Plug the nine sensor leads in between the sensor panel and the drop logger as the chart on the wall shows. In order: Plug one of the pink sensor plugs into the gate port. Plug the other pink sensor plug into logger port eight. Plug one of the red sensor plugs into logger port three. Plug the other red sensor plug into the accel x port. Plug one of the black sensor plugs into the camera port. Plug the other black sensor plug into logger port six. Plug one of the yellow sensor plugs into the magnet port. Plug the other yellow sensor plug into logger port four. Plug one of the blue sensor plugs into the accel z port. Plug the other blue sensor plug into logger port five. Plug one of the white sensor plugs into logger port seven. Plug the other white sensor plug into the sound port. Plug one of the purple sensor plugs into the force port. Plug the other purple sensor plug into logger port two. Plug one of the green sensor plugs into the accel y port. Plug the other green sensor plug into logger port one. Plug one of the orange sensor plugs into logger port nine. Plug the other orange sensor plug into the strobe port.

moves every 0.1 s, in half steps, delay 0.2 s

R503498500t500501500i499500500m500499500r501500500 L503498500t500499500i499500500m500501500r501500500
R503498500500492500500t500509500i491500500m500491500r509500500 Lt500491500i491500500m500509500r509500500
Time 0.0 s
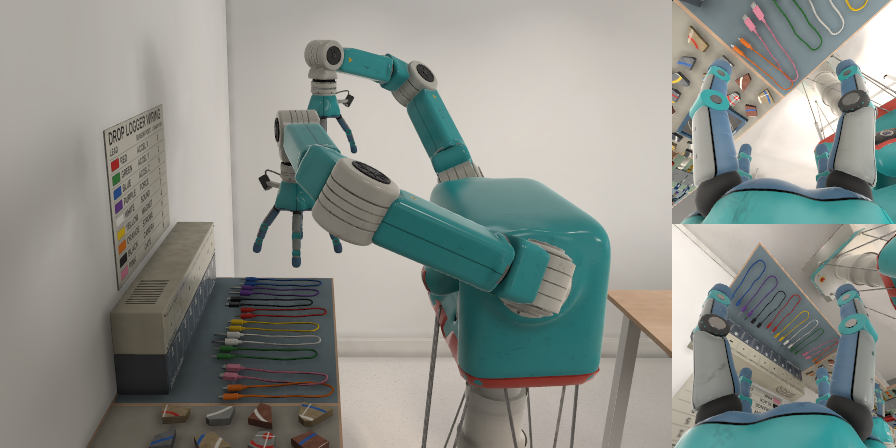C516 R492562619501600501502501400126t500427623i572500623m500572623r428500623e549527660 L482590521501600500496500600126t500573623i573500623m500427623r427500623e506549454

R502496499500478500500t500512500i488500500m500488500r512500500e491512508 Lt500488500i488500500m500512500r512500500
R500496500500458500500t500511500i489500500m500489500r511500500 Lt500489500i489500500m500511500r511500500
R501498502500438500500t500508499i490500499m500490499r510500499 Lt500492500i489500500m500511500r511500500
R503498500500428500500t500506500i490500500m500490500r510500500 Lt500494500i489500500m500511500r511500500
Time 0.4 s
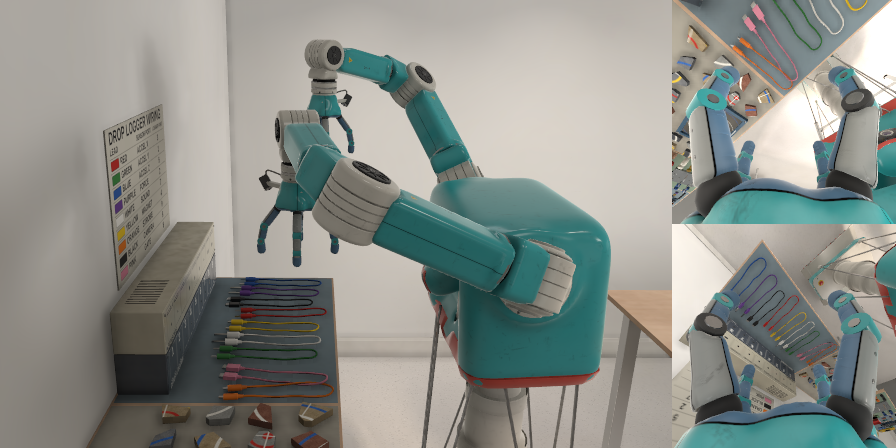C516 R492562619501600501515500401112t500437624i563500624m500563624r437500624e548528661 L483590521501600500496500600113t500563623i563500624m500437624r437500624e506549454

R503498500500426500500t500505500i489500500m500489500r511500500 Lt500495500i489500500m500511500r511500500
R503498500500426500500t500506500i488500500m500488500r512500500e497504503 Lt500495500i489500500m500511500r511500500
R501498502500426500500t500507500i489500500m500489500r511500500 Lt500494500i489500500m500511500r511500500
R502496499500426500500t500508500i489500500m500489500r511500500 Lt500492500i489500500m500511500r511500500
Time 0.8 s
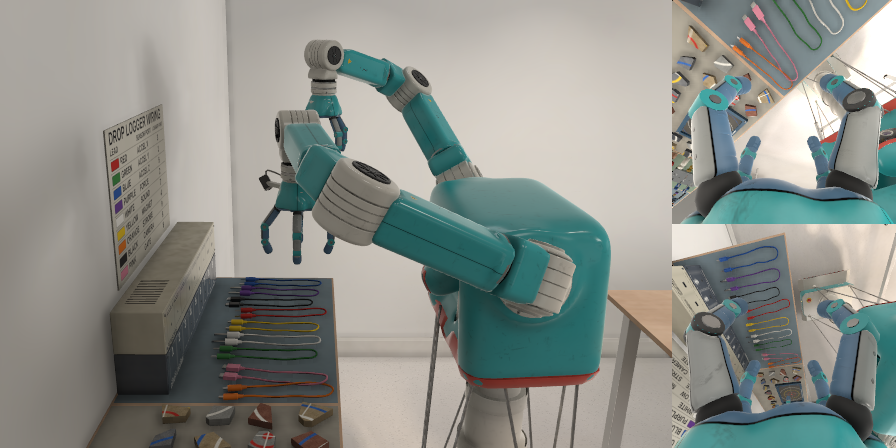C516 R492562619501600501569500428090t500446623i550500623m500550623r450500623e546530662 L482590521501600500496500600091t500555624i550500623m500450623r450500623e506549454

R502498499498426501500t500508500i488500500m500488500r512500500 Lt500492500i488500500m500512500r512500500
R503498500498426501500t500508500i488500500m500488500r512500500e498506504 Lt500491500i488500500m500512500r512500500
R503496500500426500500t500508500i488500500m500488500r512500500 Lt500492500i488500500m500512500r512500500
R503496500500426500500t500511500i487500500m500487500r513500500 L502496499t500489500i487500500m500513500r513500500
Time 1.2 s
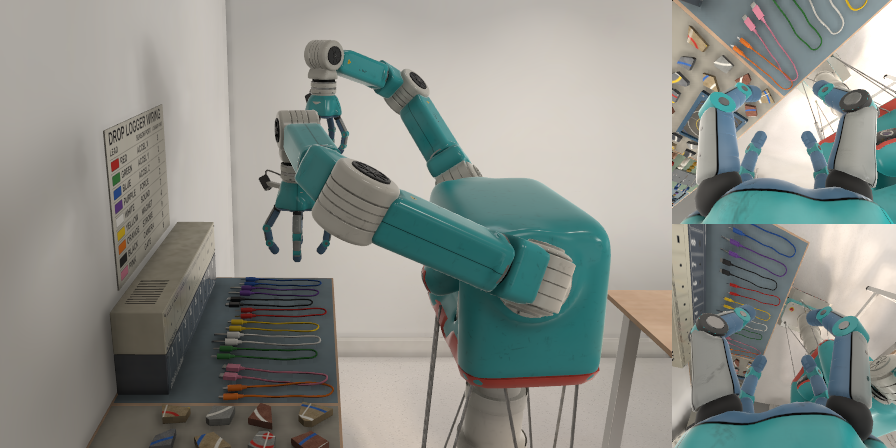C516 R492562619501600500595499470071t500454623i538500624m500538624r462500624e544532663 L482590521501600500496500600072t500547624i539500624m500461624r461500624e506549454

R501498502500424500500t500512500i494500500m500494500r506500500 Lt500488500i494500500m500506500r506500500
R501498502500424500500t500512500i494500500m500494500r506500500 Lt500487500i494500500m500506500r506500500
R502498499500426500500t500512500i496500500m500496500r504500500e496504501 Lt500487499i496500499m500504499r504500499
R502498499500426500500t500509497i483500494m500483494r517500494 Lt500490497i482500494m500518494r518500494
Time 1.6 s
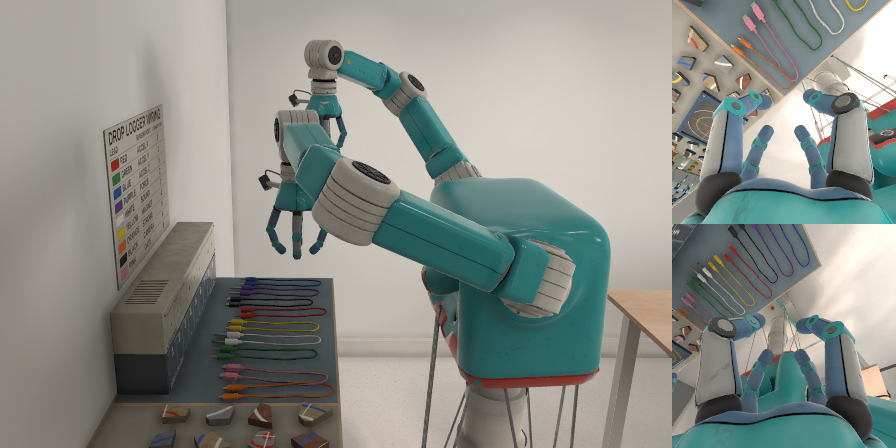C516 R492562619501600500596499527047t500466623i527500624m500527624r473500624e543534664 L482590521501600500497500600048t500534624i527500624m500473624r473500624e506549454

R503496500500426500500t500503500i498500500m500498500r502500500 Lt500496500i498500500m500502500r502500500
R501498502500438500500t500508497i489500495m500489495r511500495 Lt500491497i487500495m500513495r513500495
R503498500500454500500t500501501i506500502m500506502r494500502 Lt500500501i506500502m500493502r494500502
R503496500500472500500t500500501
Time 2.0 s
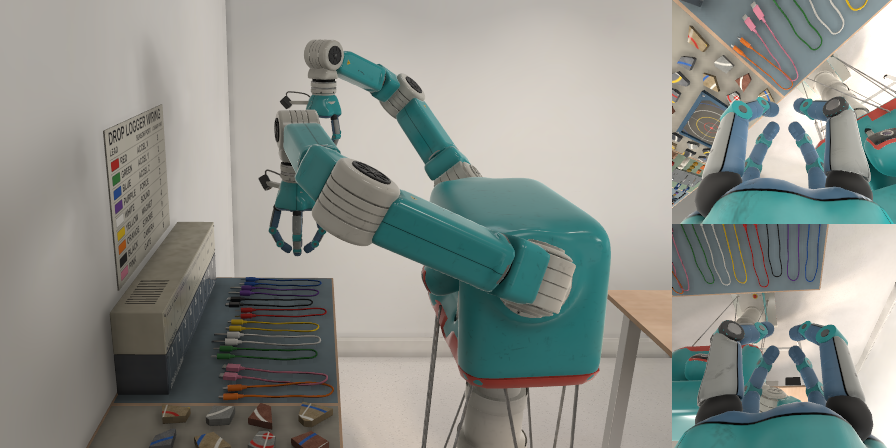C516 R492562619501600501564499577028t500477622i518500622m500518622r482500622e541535665 L482590521501600500496500600027t500522622i518500622m500482622r482500622e506549454

Li508500503m500492503r492500503
R502498499
R502498499500500500500
hold
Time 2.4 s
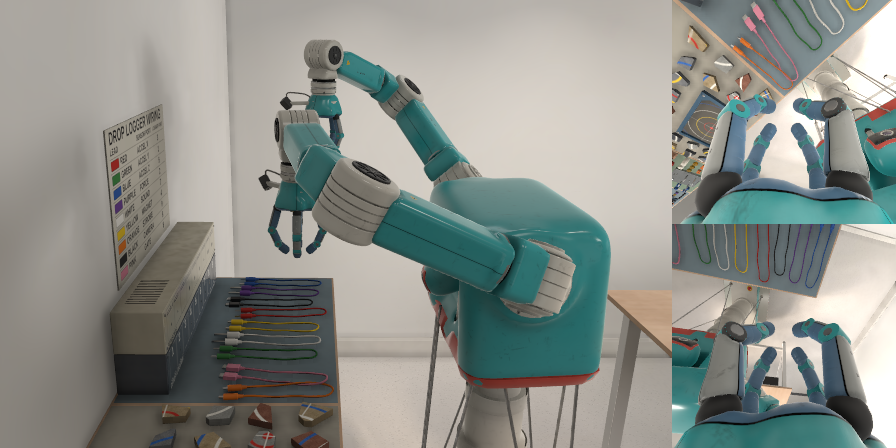C516 R492562619501600501554499584032t500477623i522500623m500522623r478500623e541536665 L482590521501600500496500600032t500523623i522500623m500477623r478500623e506549454

hold
hold
R503496500
R504494499 L503494500
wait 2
L503498500
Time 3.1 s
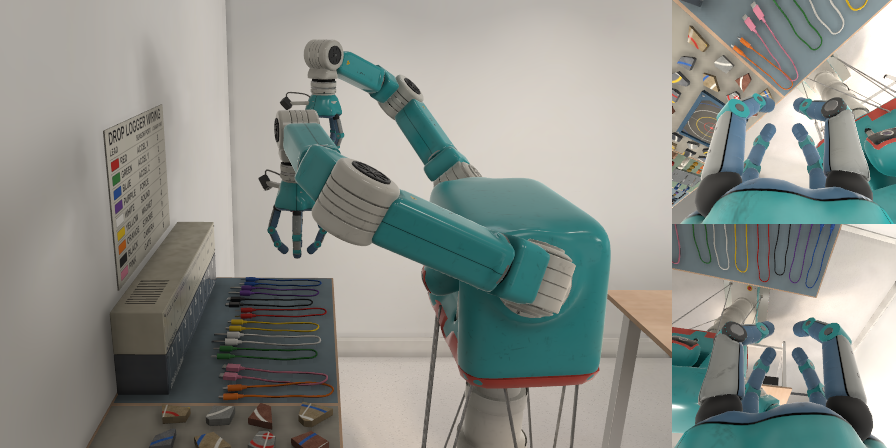C516 R492562619501600501554499584032t500477623i523500623m500523623r477500623e541536665 L482590521501600500496500600033t500523623i523500623m500477623r477500623e506549454

hold
R503500500 L503500500
R501508502e491522505 L503508500e494520500
R501522502e478550508 L500522500e490542501
R498538501e471570509 L497538500e487558500
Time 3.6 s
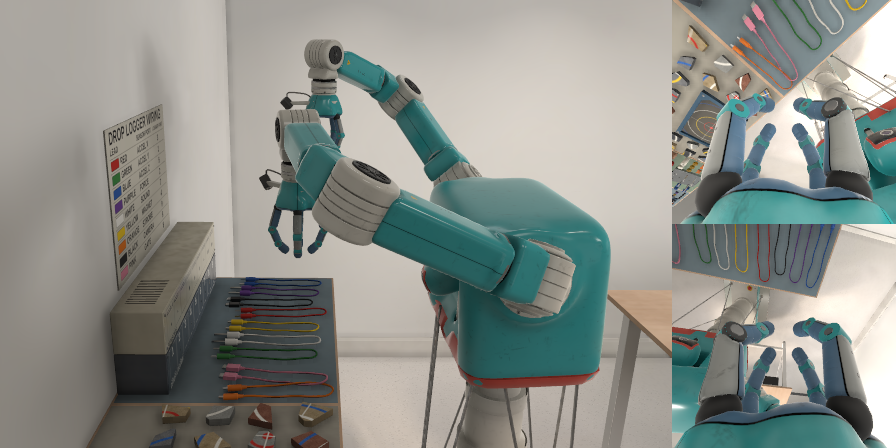C516 R493562619501600501554499584032t500477623i523500623m500523623r477500623e540537665 L483591521500600500497500600033t500523623i523500623m500477623r477500623e506551454

R498548501e474572509 L498548501e486564499
R502550499e485558507 L503550500e486562499
R504540499e495544504 L503540500e489554499
R503536500e498540501 L502536499e490550501
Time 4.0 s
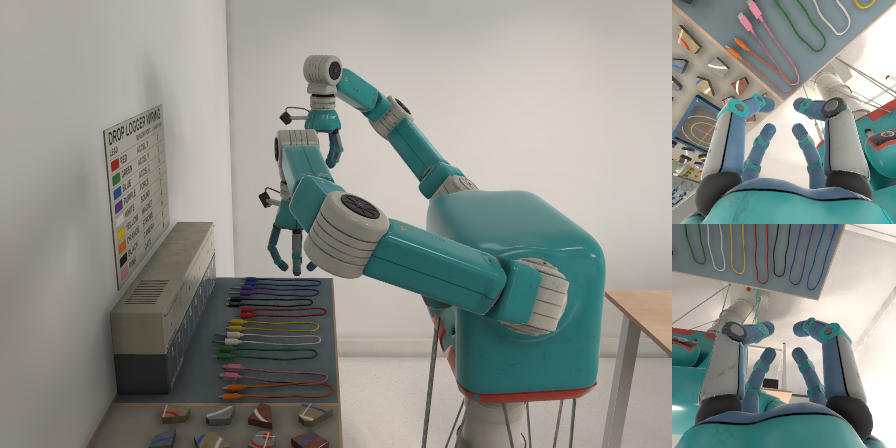C516 R492573619501600501554499584032t500477623i523500623m500523623r477500623e535552667 L482601521501600500497500600033t500523623i523500623m500477623r477500623e502564454

R501538502e498540501 L502538499e490552501
R502538499e497542503 L502538499e490552501
R503536497e497540503 L503536500e490550501
R503530500e498536501 L503530500e491546502
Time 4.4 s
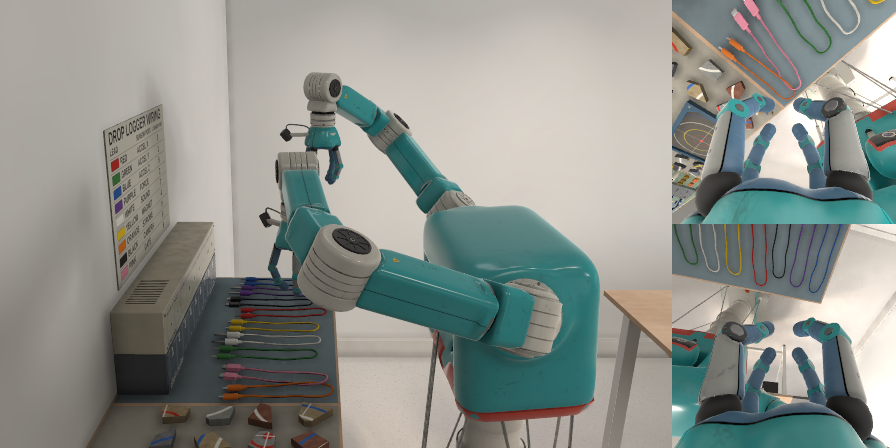C516 R492581619501600501554499584032t500477623i523500623m500523623r477500623e535559667 L482609521501600500497500600033t500523623i523500623m500477623r477500623e501573454

R504518502e499532498 L503518500e493540504
Le494524505
R504496499 L503496500
hold
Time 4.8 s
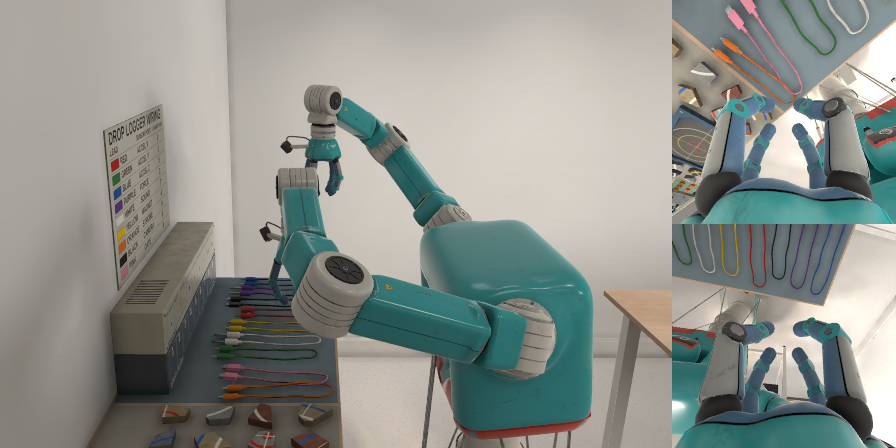C516 R492587620501600501554499584032t500477623i523500623m500523623r477500623e534567667 L482615521501600500497500600033t500523623i523500623m500477623r477500623e498584455

hold
hold
R490508479504492505500 L498498494497504505500i498500499m500502499r502500499
R481516456509482511500 L491498487495510512500t500495498i492500497m500508497r508500497e508484491
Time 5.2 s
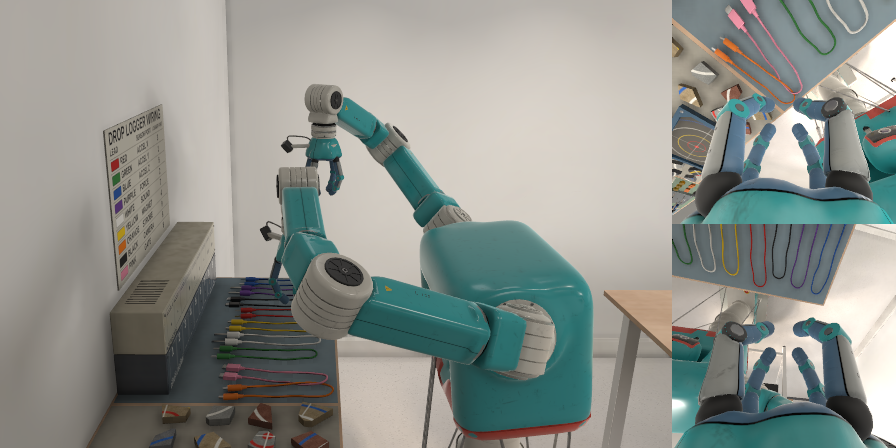C516 R492587619501600501554499584032t500477623i523500623m500523623r477500623e534567667 L482615521501600500496500600033t500523623i523500623m500477623r477500623e498584455

R474522438512476514500 L483498480491514518500t500498500i499500500m500502500r501500500e515470484
R471526432513474515500 L479498476488518523500t500495498i492500497m500508497r508500497e520464480
R474530438511474517500 L477500473487520524500t500490496i486500494m500514494r514500494e520468480
R475532443510474515500 L477500470487520524500t500501501i502500501m500497501r498500501
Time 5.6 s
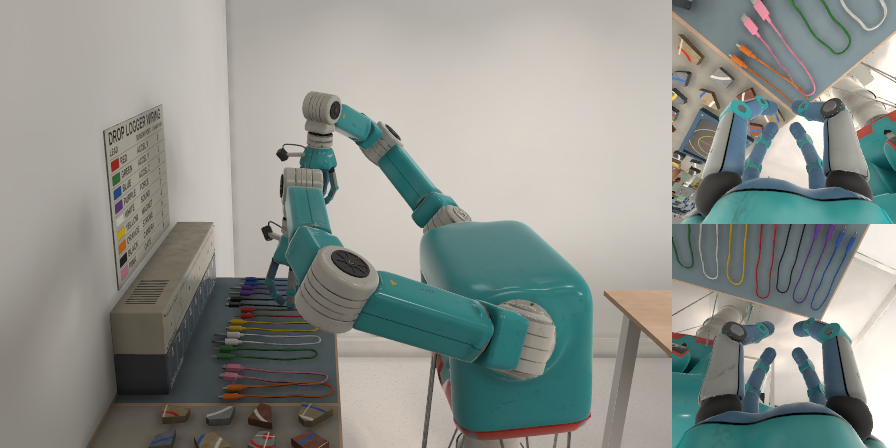C516 R487591609493599507542496591032t500477623i523500623m500523623r477500623e529565663 L479615518490599495505505600026t500520622i519500622m500481622r481500622e500580453

R476538444512474514500 L477498470488522526500
R475542443513474515500 L477498473488520526500i510500504m500490504r490500504
R475544443511474517500 L478500474488518523500
R476546444511474517500 L478500474488520523500
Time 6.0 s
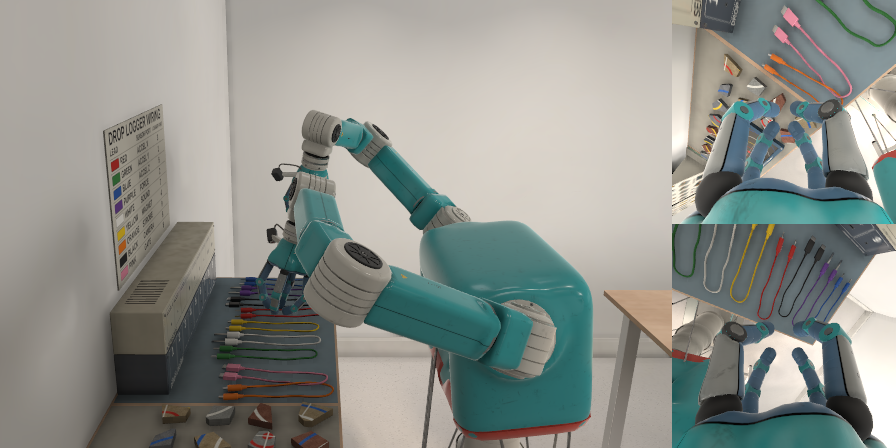C516 R480601595478596515521490597032t500477623i523500623m500523623r477500623e519565653 L472615511467594488520519596026t500520623i519500622m500481622r481500622e504576447

R477546446513474515500 L480502473488520523500
R477546446513474515500e468504456 L478502471488518523500
R477546446513474515500 L477500473487520524500
R477544448511474517500 L477500473488520526500
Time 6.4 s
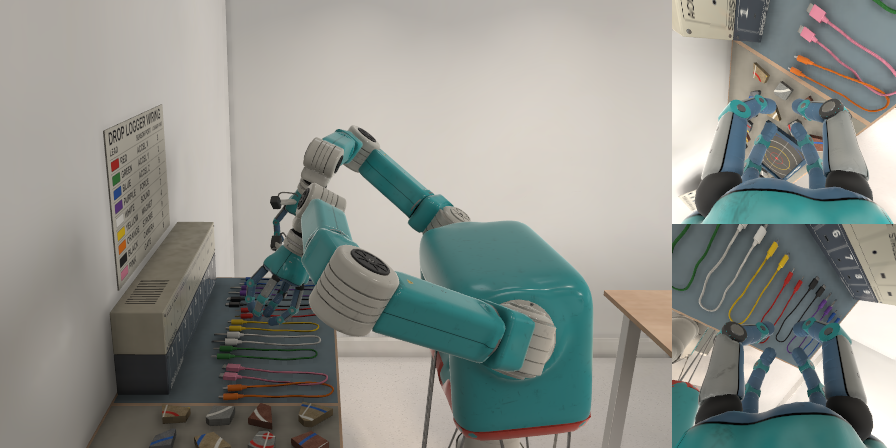C516 R475610584466592518505483598032t500477623i523500623m500523623r477500623e513566646 L467616505452587487528530591029t500521623i521500623m500479623r479500623e506576443

R480542452510476515500 L476500468488520526500
R480542452512476514500 L474500470486522527500
R477542448512476514500 L478500474487520524500
R475544445513474515500 L483500477490516519500
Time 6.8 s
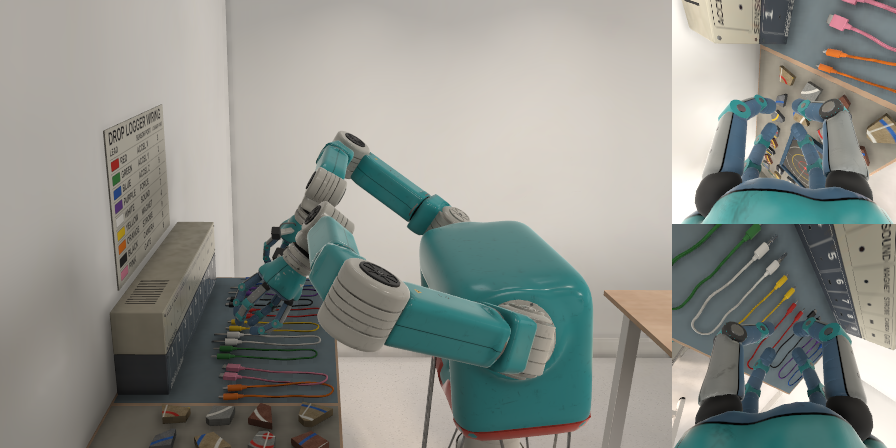C516 R469622572450585518486472595032t500477623i523500623m500523623r477500623e504569634 L460616498431572488535547581029t500521623i521500623m500479623r479500623e510578433

R476544444511474517500 L491498487495508512500
R476540441511472517500 L498498494
R472536440513472515500
R470532437513472515500e484518440 L500496500500502500500
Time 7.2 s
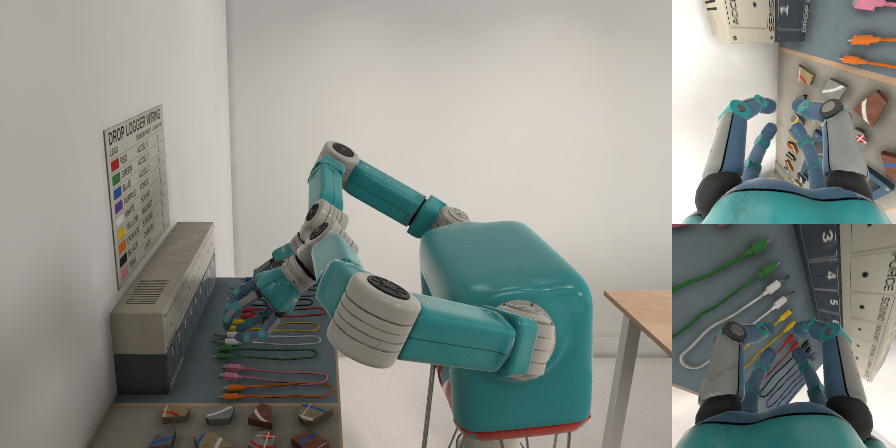C516 R462631559438577514472461588032t500477623i523500623m500523623r477500623e498574622 L457616495424564490536554576029t500521623i521500623m500479623r479500623e512580429

R471528435513472515500e489512441
R474522441510476515500e492514447 L503496500500500500500
R486512465506486510500e493516470
R495502488e497508490
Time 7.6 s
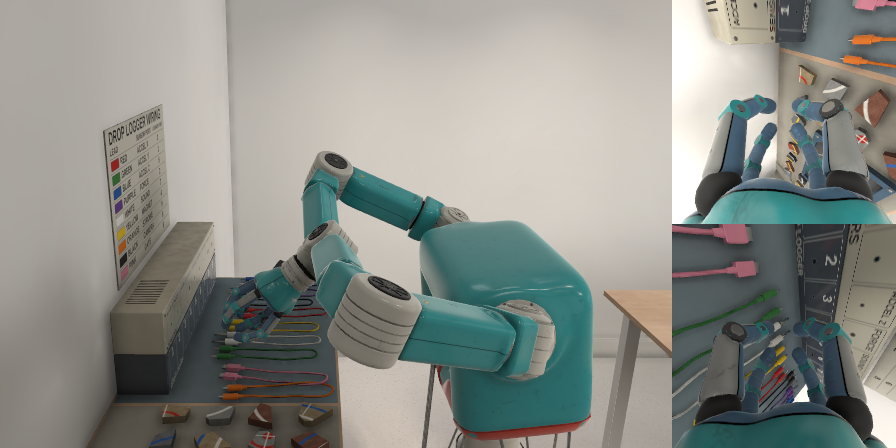C516 R456638546428569508461450577032t500477623i523500623m500523623r477500623e496576612 L457616495424564491537554576029t500521623i521500623m500479623r479500623e512580429

hold
R503496500500498500500
hold
hold
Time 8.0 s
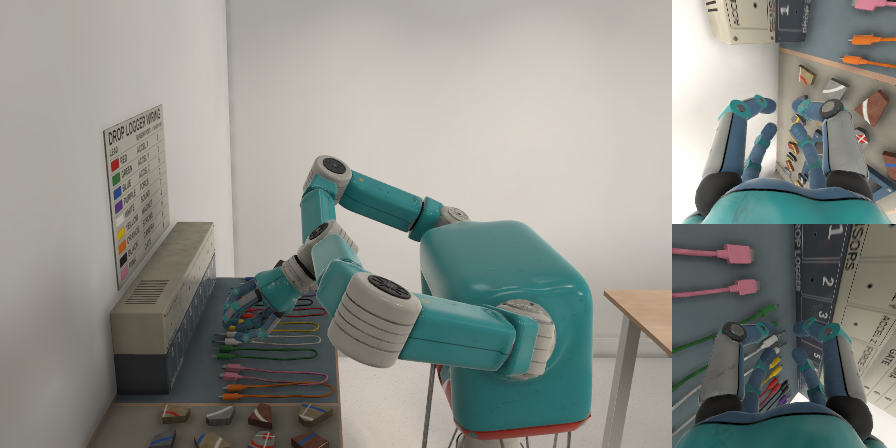C516 R454639543426567506459448574032t500477623i523500623m500523623r477500623e495578608 L457616495424564491537554576029t500521623i521500623m500479623r479500623e512580429

R499508483500502500500t500498500i503500500m500503500r497500500
R495522463500504500500
R491536450500504500500t500498500
R489540449498504501500
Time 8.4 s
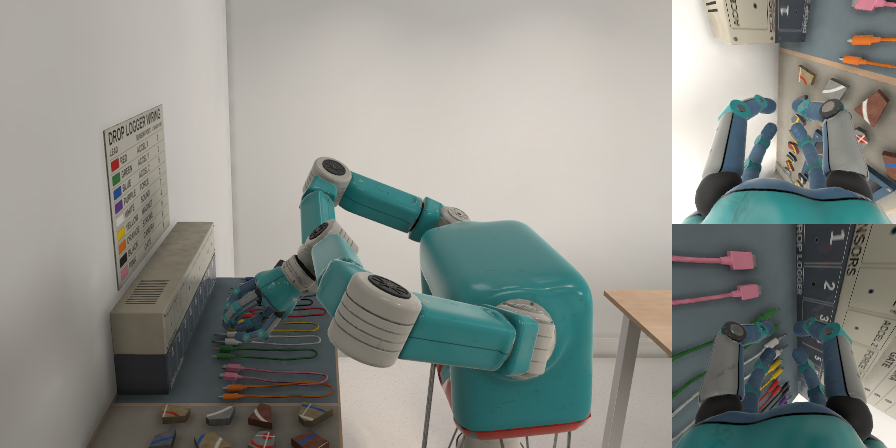C516 R454640540426567507459448575034t500476623i524500623m500524623r476500623e495579607 L457616495424564491537554576029t500521623i521500623m500479623r479500623e512580429

R491538465
R494530484
R497526497500500500500
R498522501
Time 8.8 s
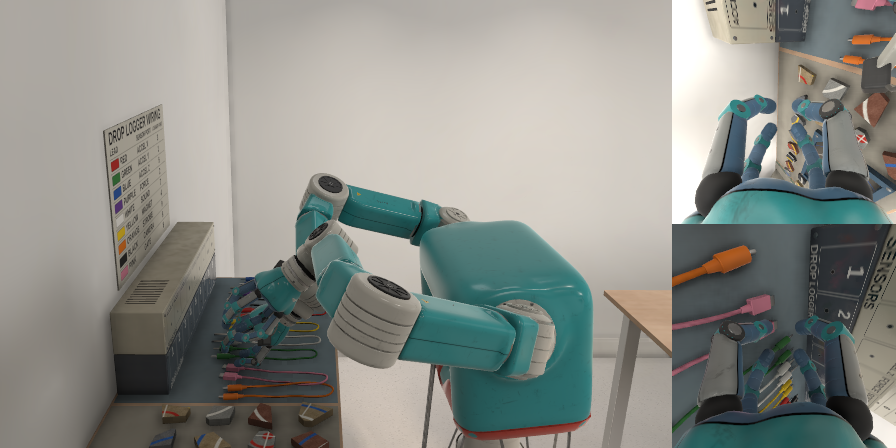C516 R451650531426567508461448576037t500474623i525500623m500525623r475500623e493587595 L457616495424564491537554576029t500521623i521500623m500479623r479500623e512580429

R498514501
hold
hold
Rt500498501r498500501
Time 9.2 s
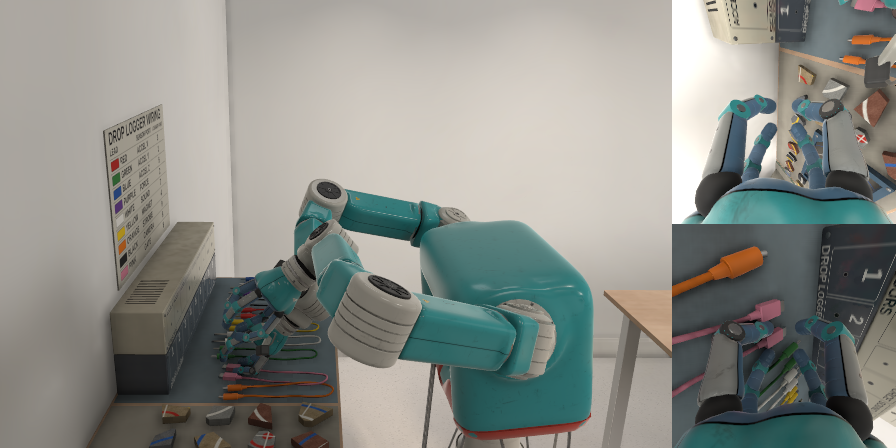C516 R451653531426567508461448576036t500476623i525500623m500525623r476500622e493589594 L457616495424564491537554576029t500521623i521500623m500479623r479500623e512580429

hold
Rt500497501r497500501
R501504502
R500508500t500496501
R498510501t500502501i496500500m500496500r502500501
R500512503t500510501i488500500m500488500r510500501
R500512503t500510501
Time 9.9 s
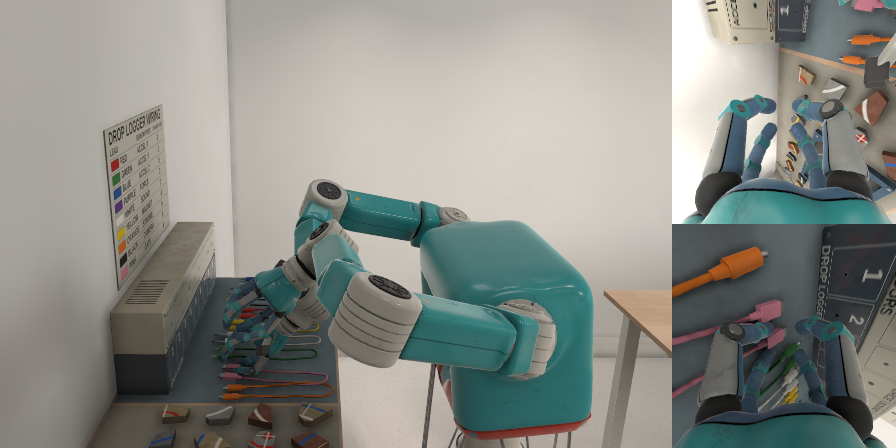C516 R451653531426567508461448576034t500477622i525500623m500525623r477500622e493589594 L458616495424564491537554576029t500521623i521500623m500479623r479500623e512580429

Rt500506501i488500500m500488500r504500501
Rt500505496i492500495m500492495r508500495
Rt500519487i476500482m500476482r527500481
Rt500529476i467500466m500467466r539500464
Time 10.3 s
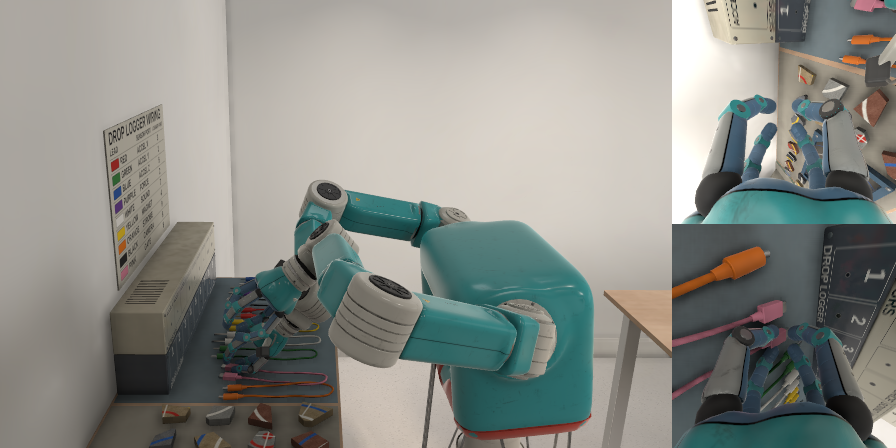C516 R451654531426567508461448576016t500483624i512500623m500512623r482500623e493590594 L458616495424564491537554576029t500521623i521500623m500479623r479500623e512580429

Rt500531474i470500468m500470468r540500461
Rt500530476i473500473m500474474
Rt500528478i474500475m500474476
R501506502
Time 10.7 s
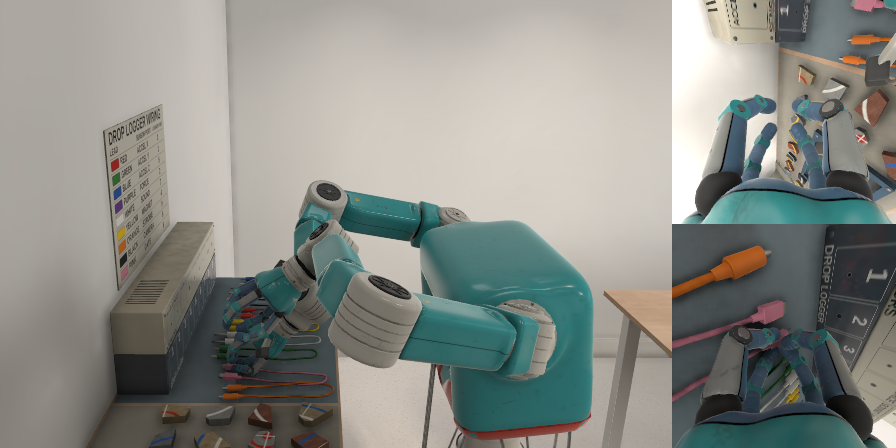C516 R451654531426567508461448576005t500486621i505500616m500504615r483500622e493590594 L457616495424564491537554576029t500521623i521500623m500479623r479500623e512580429

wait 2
R503492500
R507476502
R512456505499498498500t500525481i475500477m500476478r539501465
R522448510499496493500t500520487i481500485m500482486r534501474 L503500497
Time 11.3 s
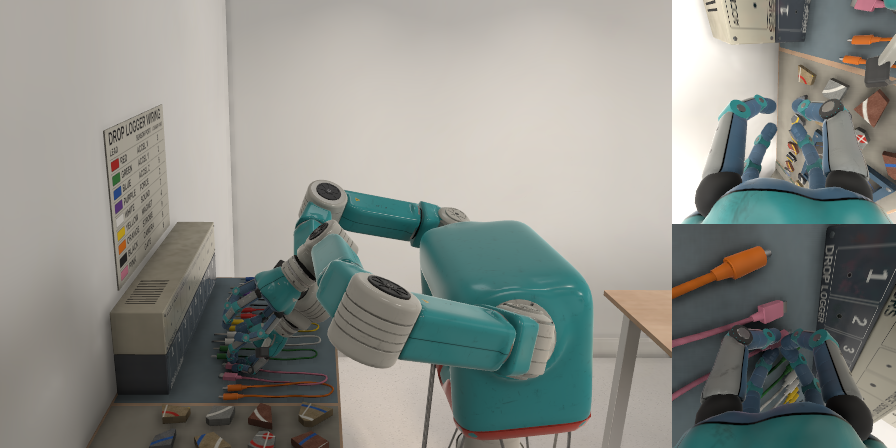C516 R451653532427567509461448576004t500486620i505500616m500504615r483500622e493590594 L457616495424564491537554576029t500521623i521500623m500479623r479500623e512580429

R537444521500494484500t500514492i488500492m500489492r528501482 L503516479
R550440531499490477500t500510495i493500496m500494496r522501487 L505536459500502500500
R553436534499488477500t500512494i490500494m500491495r526501484 L508556451
R551438533499490477500t500516490i485500489m500487490r530501479 L508572459500502500500
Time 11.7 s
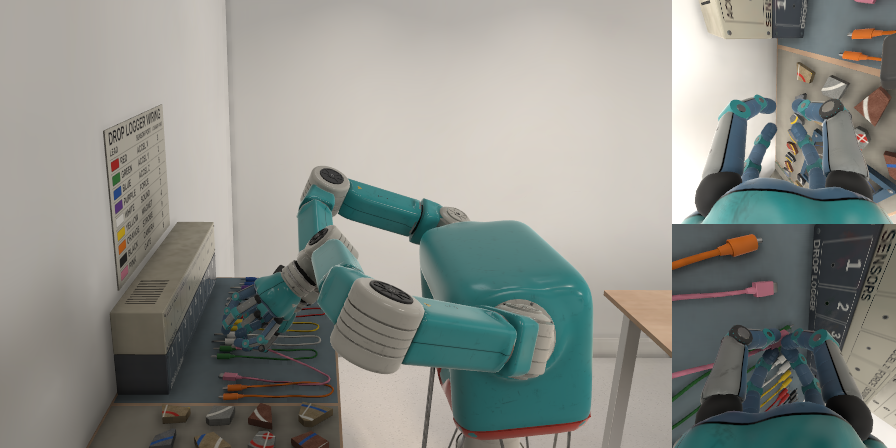C516 R457643535432573505454452574005t500486621i506500616m500505616r483500622e494583600 L457619492424564491537554576029t500521623i521500623m500479623r479500623e513581427

R547440531499492477500t500521487i481500485m500482486r533501474 L506576495500504500500e494536492
R542446528500492479500t500524484i478500481m500479482r536501470 L506572535e464532528
R528464521501494486500t500522485i479500482m500480483r536501471 L503550571500502500500
R515482508t500519488i483500486m500484487r533502475 L502530585
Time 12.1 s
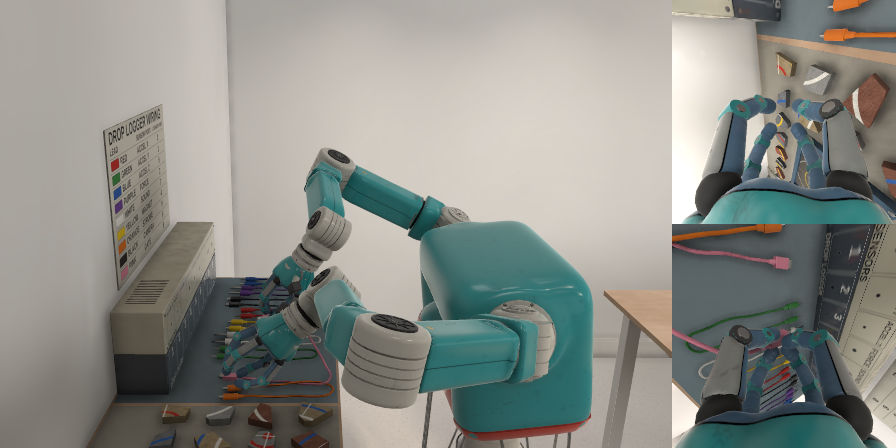C516 R468630542446584500441462571006t500485621i506500617m500505616r483500622e497574613 L459635487424565493539554575029t500521623i521500623m500479623r479500623e515589420

R506492500500500497500t500513493i490500493m500491494r526502483 L502516561
Rt500511494i492500495m500493496r523502485 L502502530
Rr524502485 L502496509
R501498502r523502486
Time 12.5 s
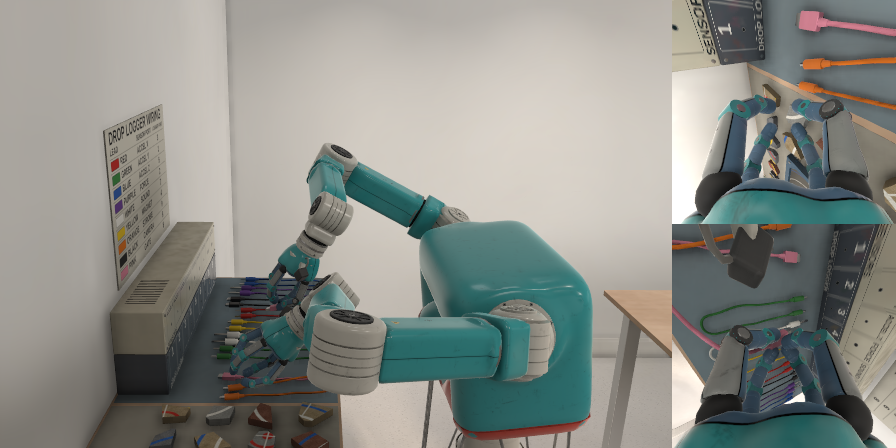C516 R471626544450587499437465569007t500485622i506500617m500505616r483500622e498572616 L459642502424565493539554575029t500521623i521500623m500479623r479500623e503594435

Rr523503485 L501498502
Rr523503485
Rr523503485 L502498499t500503500i503500500m500497500r497500500
Rr523503485 L496506495500498500500
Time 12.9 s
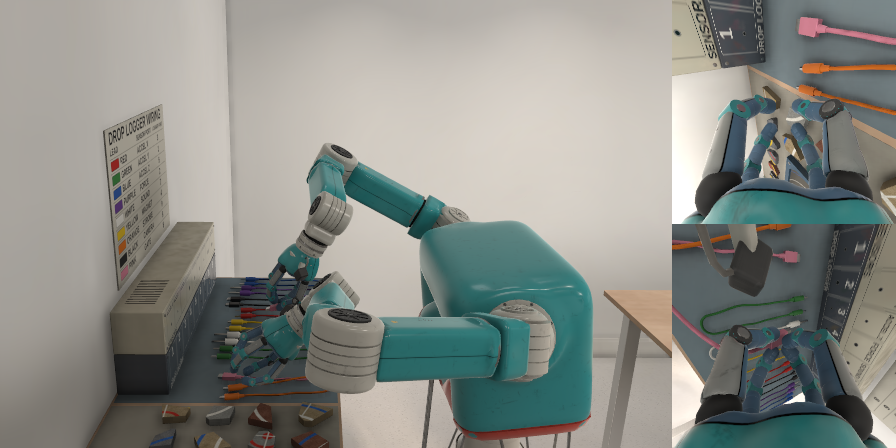C516 R471627544450587499437464569007t500484622i506500617m500505616r483500622e498572616 L459642502424565493539554575029t500521623i521500623m500479623r479500623e503594435

Rr523503486 L488518495500492500500
Rt499512494r523503486 L483528501500488500500
Rr523503485 L482532507498490501500
Rr523503485 L485530513498494501500
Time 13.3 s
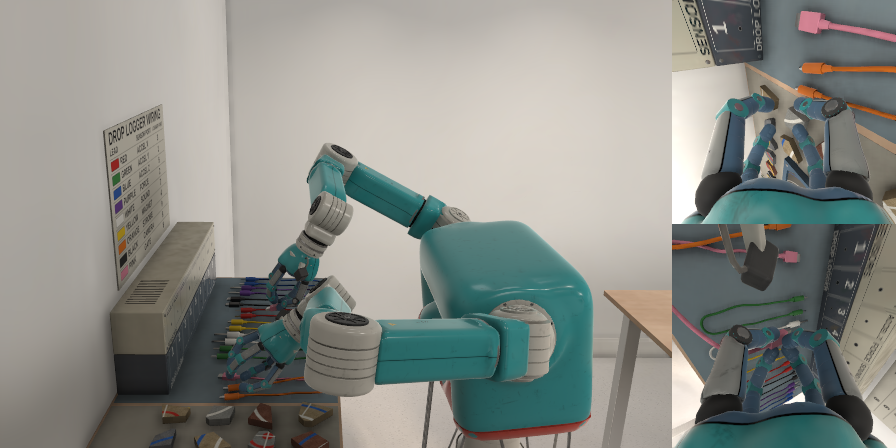C516 R471627544450587499437464569007t500484622i506500617m500505616r483500622e498572616 L457645502424565490536554576034t500524623i523500623m500477623r477500623e502595436

Rt499513493r523503486 L491528521501496502500
Rt499513493r523503486 L496524535
Rt499513493r523503486 L498518547500500500500
Rt499513493r523503486 L498510538
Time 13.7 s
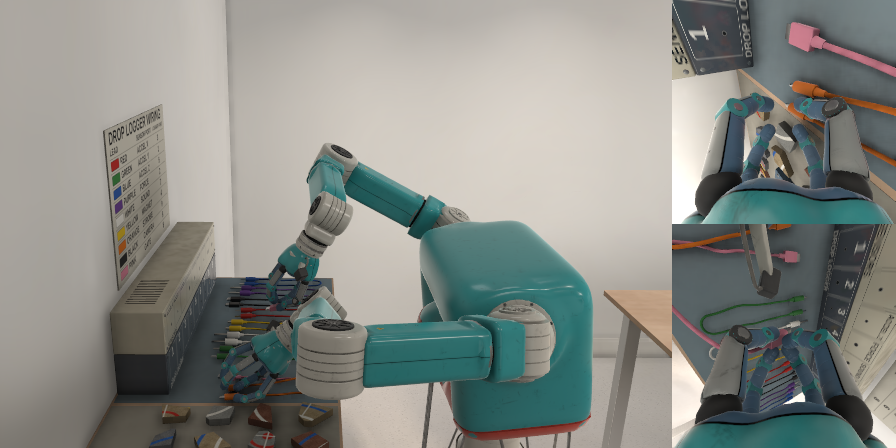C516 R471627544450587499438464569008t500484622i506500617m500505616r483500622e498572616 L454653507424564487532554578034t500524623i524500623m500476623r476500623e498601444

Rt499513493r523503486 L501508523
R502498499t499513493r523503486
Rt499513493r523503486 Lt500505502r496500502
Rt499513493r523503485 L501504502r495500502
